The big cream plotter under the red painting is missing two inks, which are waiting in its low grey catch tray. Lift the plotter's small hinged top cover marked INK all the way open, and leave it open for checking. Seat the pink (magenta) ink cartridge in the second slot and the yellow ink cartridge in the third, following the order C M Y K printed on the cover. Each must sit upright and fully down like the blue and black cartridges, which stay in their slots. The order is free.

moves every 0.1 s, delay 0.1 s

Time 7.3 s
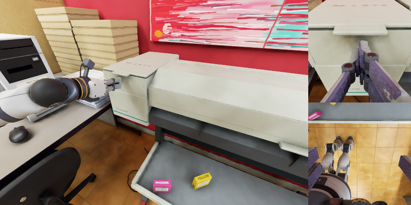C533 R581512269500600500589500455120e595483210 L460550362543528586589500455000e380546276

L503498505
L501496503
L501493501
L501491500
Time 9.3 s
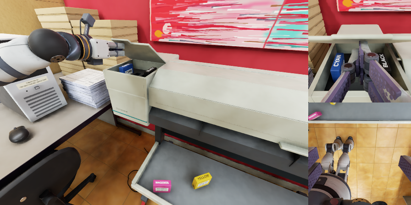C533 R581512269500600500589500455120e595483210 L465519374545518588589500455000e386532288

L508481515502499499500
L508483515503499499500
L508485514503500499500e510491511
L508487513
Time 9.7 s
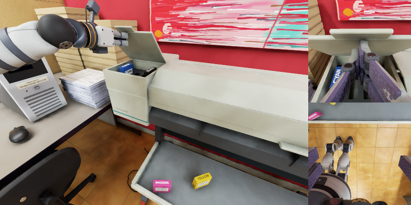C533 R581512269500600500589500455120e595483210 L469511381544515588589500455000e390525293

L505493508
L502496503
hold
hold
L504496505501500499500
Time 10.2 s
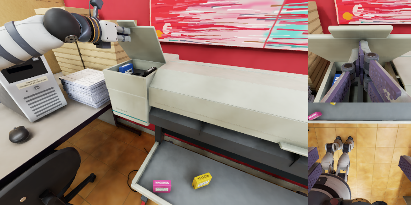C533 R581512269500600500589500455120e595483210 L470509384544514588589500455000e393522296

L507493511502499499500
L510491515
L511491517502499499500
L512491519502499499500
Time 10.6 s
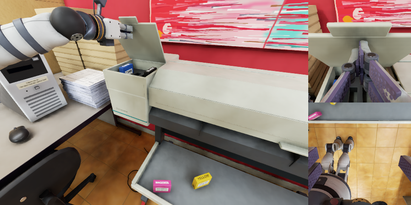C533 R581512269500600500589500455120e595483210 L472507387544512589590500456000e396520298

L513492521502498499500
L513494521502498499500
L512495521502499499500
L512496520502499499500
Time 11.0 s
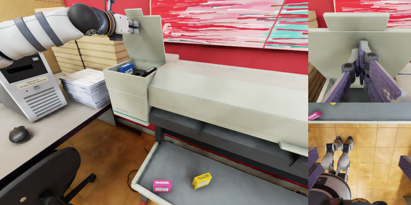C533 R581512269500600500589500455120e595483210 L478502396542509590591500458000e403515303

L511497520502498499500
L512499520502498499500
L512500520502499499500
L512501519502499499500
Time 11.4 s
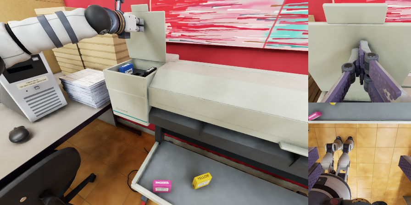C533 R581512269500600500589500455120e595483210 L483501405541507591591500459000e411513308

L510501518502499500500
L509501515502499500500
L508502514
L507502512500499500500
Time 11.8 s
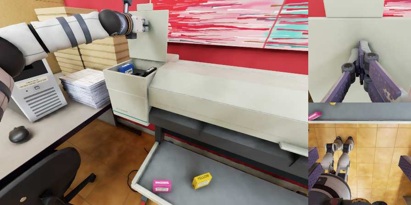C533 R581512269500600500589500455120e595483210 L487501412540504592592500460000e419512312

L506503509500499500500
L504502505
hold
hold
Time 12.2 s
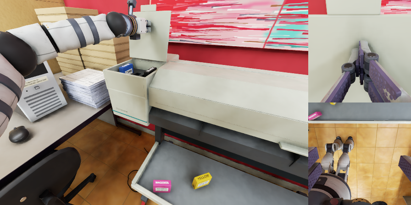C533 R581512269500600500589500455120e595483210 L490502416539504592592500461000e423512313

hold
L501500502
L502501504
L503501506
L503501505
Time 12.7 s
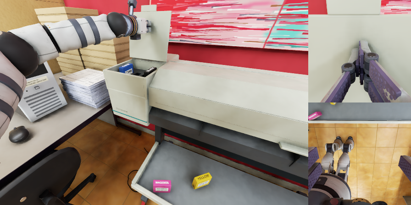C533 R581512269500600500589500455120e595483210 L490502417539504592592500461000e424512314

L501501503
hold
hold
L502501504
hold
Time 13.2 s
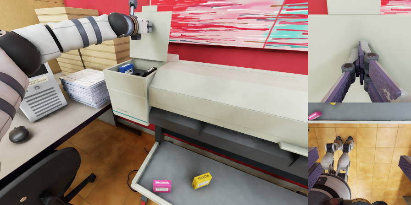C533 R581512269500600500589500455120e595483210 L491503417539504592592500461000e425512314

L502501505
L503502505
hold
hold
L499502498498500501514
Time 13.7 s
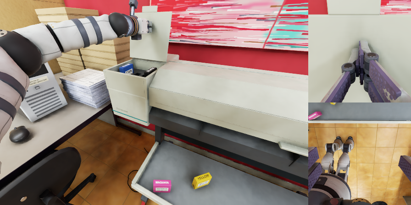C533 R581512269500600500589500455120e596484210 L491503418539504592592500461000e426512315

L495503489495501502512
L488502478492502503500
L483501469490503504522
L483503467489503505500
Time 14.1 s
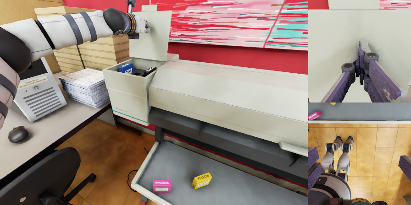C533 R580512269500600500589500455120e595483209 L488503413540511591592500460000e420510311

L484506468487503506522e476497485
L485508468487503507500
L485508467487504507536
L485509468487504506500
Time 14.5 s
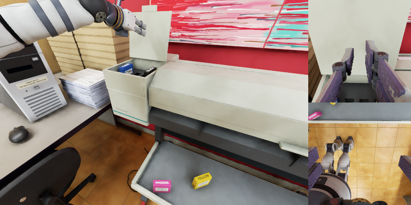C533 R580512269500600500589500455120e595483210 L481506399542528586590500457030e410508305

L486511470487503506514e487505493
L487513472487503507500e490507496
L488513475487503507512e494507499
L491511480489502506500
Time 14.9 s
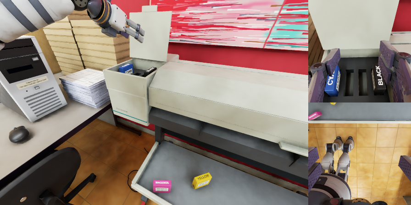C533 R581512269500600500589500455120e595483210 L476510386542546578588500452064e404510301

L494508486492501504500
L497504492
hold
L499501500499500501500
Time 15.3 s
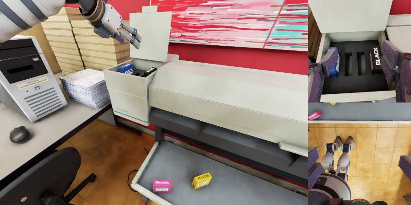C534 R582513269500600500589500455120e596484209 L475514380541556571587500450072e404512302

L500500500
hold
L500500499
L500502495499501500500
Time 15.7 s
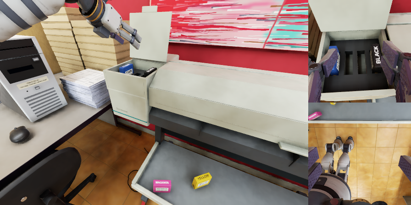C534 R582513269500600500589500455120e596484209 L475514380541557571587500450072e404512302

L501504488498502501500
L501506480498504501500
L501508474497505502500e491512497
L502511468496506503500
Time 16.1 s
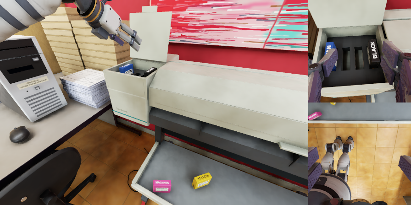C534 R582513269500600500589500455120e596484209 L475516375542559569585500447072e402513301

L503515465495507503500
L504516461495508503500
L505521460494509504500
L507525463494510504500
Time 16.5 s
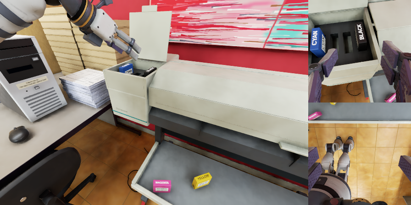C533 R580512269500600500589500455120e595483210 L474520360546564562580500440072e396517297

L508528467495510504500
L510530472495510504500
L512531477495510503500
L513535481496509503500
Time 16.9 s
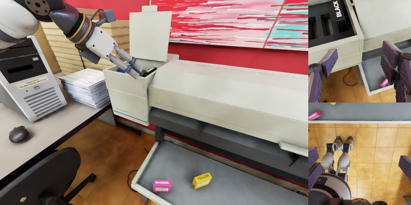C533 R581512269500600500589500455120e595483210 L477530348549569553573501431072e393521295

L513539483496509503497
L513541483497509503500
L513543483497509503495
L513545484497509503500
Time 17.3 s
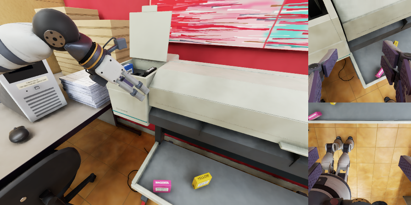C533 R581512269500600500589500455120e595483210 L483547339552575541562500422072e392524295

L513546485498509503500
L513545486498510502500
L512544487498510502497
L510543488499510502500
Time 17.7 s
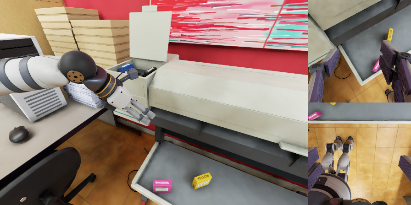C533 R581512269500600500589500455120e595483210 L489566333553578532551500414067e393527297

L509543487499511502500
L507544488499512501500
L505544489499512501497
L503546489500512502500
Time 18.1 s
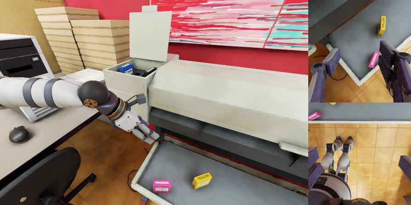C533 R581512269500600500589500455120e595483210 L493584328555580522537500407064e395530300

L503546489500512502500
L503546490500511501500
L504544491500510501500e512513511
L505545491500510500500
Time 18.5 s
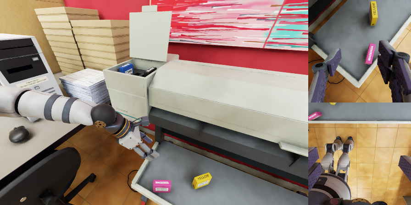C533 R581512269500600500589500455120e595483210 L494603323557582512521500402061e399533304

L505544491500509500500
L504543491500508500500
L504540492500506500500
L504535493500505500500
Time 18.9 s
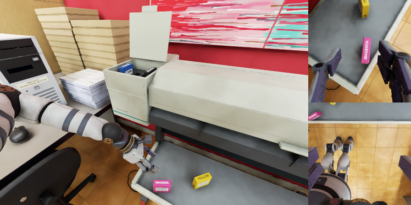C533 R581512269500600500589500455120e595483210 L497622319557582504508500400061e407539309

L504531494501504500500
L503527496501504500500
L502522497
L502516497500502500500
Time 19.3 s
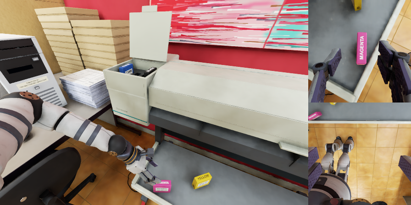C533 R581512269500600500589500455120e595484210 L498635316558582500501500400061e413546312

L501512497
hold
L500502500
hold
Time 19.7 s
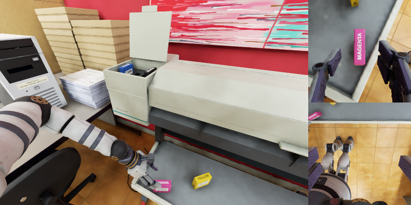C533 R581512269500600500589500455120e595484210 L499641315558582499499500400061e415549313

hold
L501504500500500500497
L502507500500500500496
L502512500
L503515500
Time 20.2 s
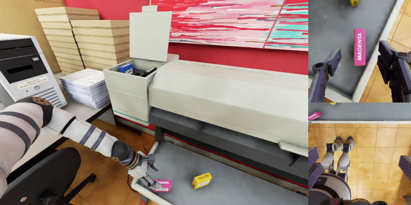C533 R581512269500600500589500455120e595484210 L499642315558582499499500400061e416550313

L504517500
L505517500501500500496
L505517500
L506516499500500500500
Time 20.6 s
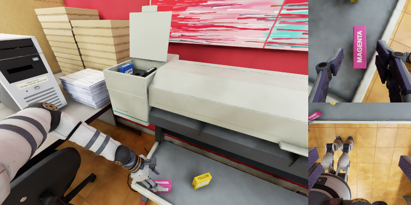C533 R581512269500600500589500455120e595484210 L501649315558582499499500400053e419555313

L506514499
L506511499500500500497
L505508500
L504505501
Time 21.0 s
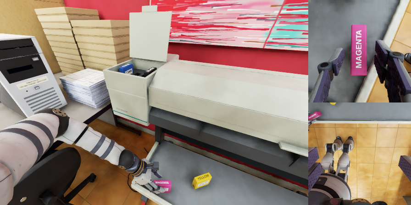C533 R581512269500600500589500455120e595483210 L504655315558582499499500400050e423560313

L502503500
hold
hold
L500500501500500500460
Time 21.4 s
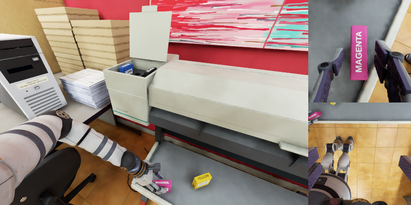C533 R581512269500600500589500455120e595484210 L505657315558582499499500400050e424561313

L500500500500500500460
L500500500500500500460
hold
L500500500500500500463
hold
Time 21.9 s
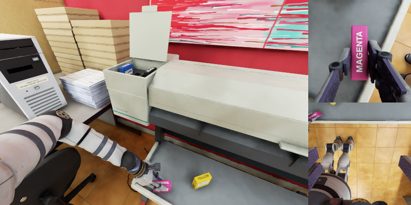C533 R581512269500600500589500455120e595483210 L505657315557582499499500400026e425561313

hold
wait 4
L500496500
L500491500
L500487501
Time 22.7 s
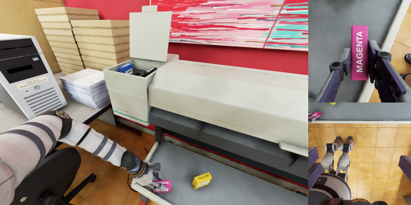C533 R581512269500600500589500455120e595483210 L505656315557582499499500400025e424561313

L500484500
L500480501
L500477500
L499473501e489484500
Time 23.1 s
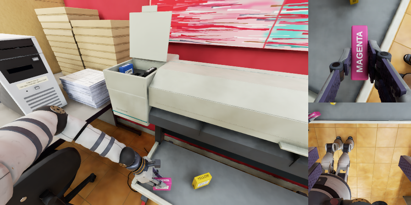C533 R581512269500600500589500455120e595483210 L505651315557582499499500400025e422557314

L498470501500499500500e487483499
L496466502500498500500e486480498
L495463503500497500500e484479496
L493460504500495500500
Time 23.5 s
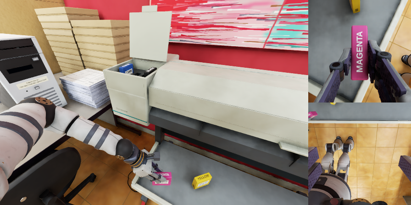C533 R581512269500600500589500455120e595484210 L504637316557582501501500400025e417549314

L491460505499493500500
L490461507499492500500
L490461507500492500500
L489461507500492500500
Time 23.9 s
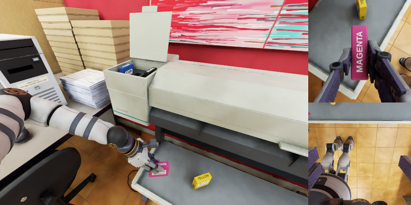C534 R582513269500600500589500455120e596484209 L502621318557582505509500400025e410542311

L488461507500492499500
L488461507499492499500
L487460507500492500500
L487460508500492501500
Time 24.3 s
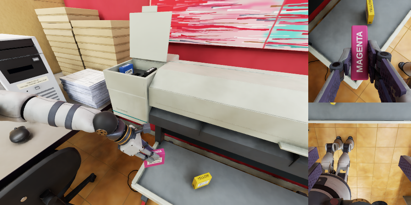C534 R582513269500600500589500455120e596484209 L496604321557582512521500402025e401536304

L487460509500491500500
L486460510500491500500
L486461511500491500500
L486461512500490500500
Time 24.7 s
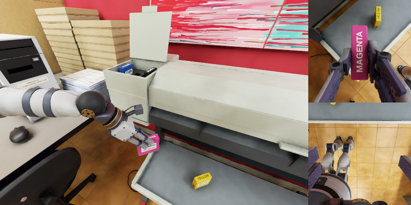C534 R582513269500600500589500455120e596484209 L491588324554582519533500406025e394533298

L486462513500490500500
L486462513500490500500
L486462514500490500500
L486463514500490500500
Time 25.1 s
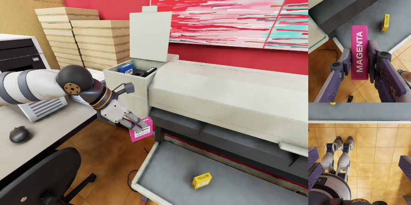C534 R582513269500600500589500455120e596484209 L484572329551582526546500411025e391532294

L485463514500490500500
L484462514500489500500
L483462515500489500500
L482461516500489500500
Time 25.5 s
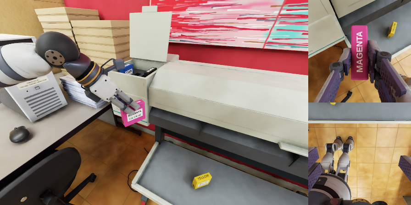C534 R582513269500600500589500455120e596484209 L479558334548582532556500417025e390529293

L482461515500490500500
L483462515500489501500
L483462516501489500500
L484465517501489500500
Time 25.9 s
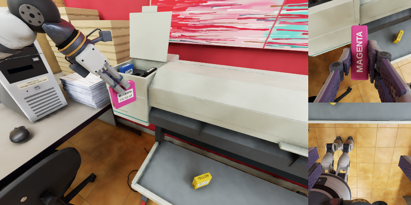C534 R582513269500600500589500455120e596484209 L470540340542582539569499428025e392524294

L484468519501489500500e509489507
L485471523500489500500
L486474527500490500500
L490476533501490501500
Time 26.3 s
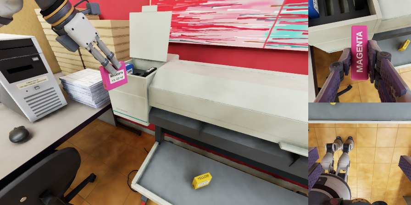C533 R581513269500600500589500455120e595484210 L462526348535582545580499439025e394518295

L494479538501490501500
L499486541501492500500
L503492541502493500500
L507498540502495500500
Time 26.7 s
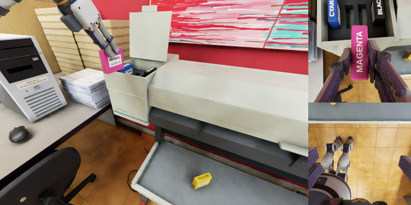C533 R581512269500600500589500455120e595483210 L459518360529583548586499449025e402511300

L510502538502496500500
L512504536
L513504534502498500500
L514506531
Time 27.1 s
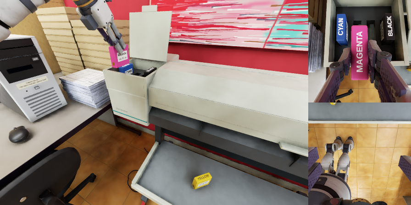C533 R581512269500600500589500455120e595483209 L462518378526583550589499454025e411507305

L513508528
L512510526
L511512523
L509514519
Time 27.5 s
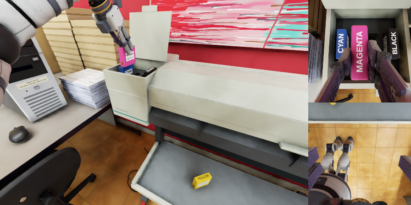C533 R580512269500600500589500455120e595483209 L468521390526582550589500455025e422506310

L506514514
L504513510
L502513507
L501513505
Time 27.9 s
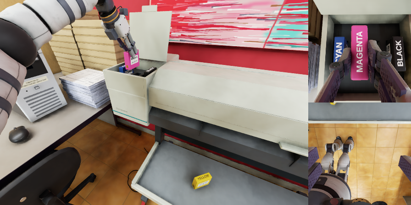C533 R581512269500600500589500455120e595483209 L470527396526582551589500455025e426508313

L501513503
L501511502
L500509500
L500505500
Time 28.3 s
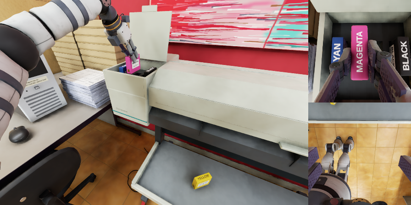C533 R581512269500600500589500455120e595483209 L471532397526582551589500455025e425510313

hold
hold
L501502499
L501504499
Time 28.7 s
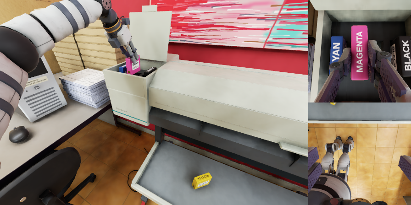C533 R581512269500600500589500455120e595483210 L471533397526582551589500455025e425511313

L500506500
L500507500
L500509500
L500509500
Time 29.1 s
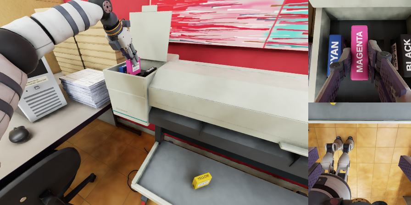C533 R581512269500600500589500455120e595483210 L471536397526582551589500455025e424512313

L500509500
L500509500
L499510500
L500510500
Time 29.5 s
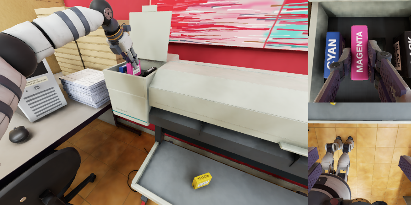C533 R581512269500600500589500455120e595483210 L471540397526582551589500455025e422514313

L500508500
L500507500
L500506500
L500506500
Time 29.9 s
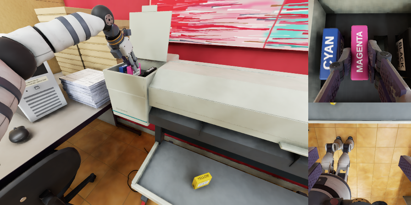C533 R581512269500600500589500455120e595483209 L471543397526582551589500455025e421515313

L500505500
L500504500
L500503500
L500504500
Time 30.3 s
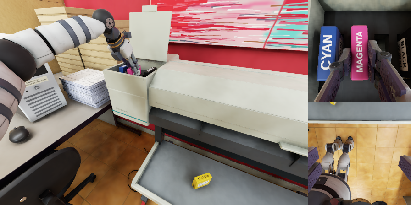C533 R581512269500600500589500455120e595483210 L471545397526582552589500455025e420516314

hold
hold
L500505500500500500514
L500505500500500500510
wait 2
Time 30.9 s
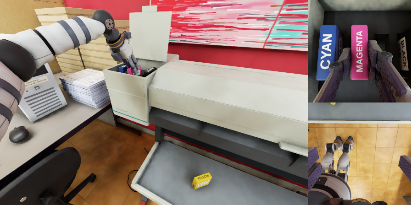C533 R581513269500600500589500455120e595484210 L471546398526582551589500455033e420516314

hold
hold
hold
hold
L501499500
